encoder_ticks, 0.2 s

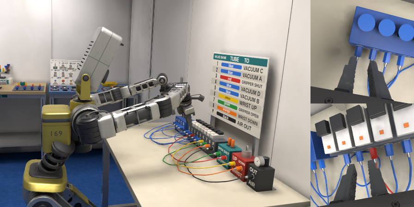R joints 104 -6 -91 48 -86 72 -122, 592 106 118, 36 27 -89, 1 -96 -29, 21. L joints 90 48 -66 72 -106 93 -159, 592 346 118, 37 0 -93, 0 -100 0, 21. Torso joints 240. Base. Camera -87 -1348 521, 31 93 -19, 95 -31 6
3228,1979,1014,2590,1066,2866,659,21,3072,2594,1300,2873,840,3107,240,21,240,0,0,2048

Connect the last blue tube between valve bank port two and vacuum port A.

3279,2059,1023,2700,1071,2907,692,21,3112,2592,1312,2904,851,3154,271,21,240,0,0,2048
